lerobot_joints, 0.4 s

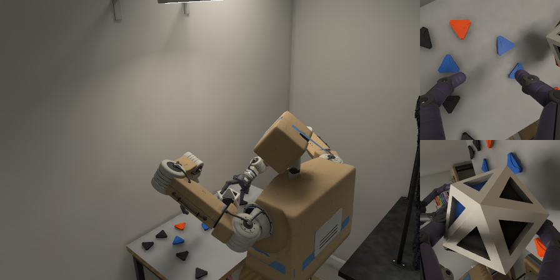R joints 99 47 -123 102 -2 27 -92, 431 -94 136, 9 89 -45, -28 -41 -87, 87, tips 0 -50 146, 0 53 146. L joints 122 18 -115 100 -52 14 -119, 458 93 165, 24 -27 -93, -44 -89 15, 65, tips 0 41 146, 0 -41 147. Torso joints 466. Base. Camera -529 935 1020, 67 -64 -38, -71 -70 -5
{"right_j1.pos": 99.4, "right_j2.pos": 46.7, "right_j3.pos": -123.3, "right_j4.pos": 101.6, "right_j5.pos": -2.1, "right_j6.pos": 27.5, "right_j7.pos": -91.7, "right_grip.pos": 69, "right_thumb_x.pos": 0.0, "right_thumb_y.pos": -50.4, "right_thumb_z.pos": 145.9, "right_index_x.pos": 0.0, "right_index_y.pos": 53.2, "right_index_z.pos": 145.6, "left_j1.pos": 122.3, "left_j2.pos": 18.3, "left_j3.pos": -114.9, "left_j4.pos": 99.8, "left_j5.pos": -52.1, "left_j6.pos": 13.9, "left_j7.pos": -118.7, "left_grip.pos": 52, "left_thumb_x.pos": 0.0, "left_thumb_y.pos": 41.4, "left_thumb_z.pos": 146.0, "left_index_x.pos": 0.0, "left_index_y.pos": -40.6, "left_index_z.pos": 146.6, "t1.pos": 465.6, "forward.pos": 0.0, "left.pos": 0.0, "turn_left.pos": 0.0}

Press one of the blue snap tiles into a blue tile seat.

{"right_j1.pos": 96.6, "right_j2.pos": 53.8, "right_j3.pos": -124.5, "right_j4.pos": 102.9, "right_j5.pos": 6.4, "right_j6.pos": 33.1, "right_j7.pos": -109.9, "right_grip.pos": 57, "right_thumb_x.pos": 0.0, "right_thumb_y.pos": -23.4, "right_thumb_z.pos": 144.3, "right_index_x.pos": 0.0, "right_index_y.pos": 3.2, "right_index_z.pos": 135.6, "left_j1.pos": 110.9, "left_j2.pos": 1.5, "left_j3.pos": -120.1, "left_j4.pos": 82.2, "left_j5.pos": -51.3, "left_j6.pos": 11.0, "left_j7.pos": -121.0, "left_grip.pos": 52, "left_thumb_x.pos": 0.0, "left_thumb_y.pos": 41.0, "left_thumb_z.pos": 146.0, "left_index_x.pos": 0.0, "left_index_y.pos": -40.6, "left_index_z.pos": 146.6, "t1.pos": 465.8, "forward.pos": 0.1, "left.pos": 0.0, "turn_left.pos": 0.0}
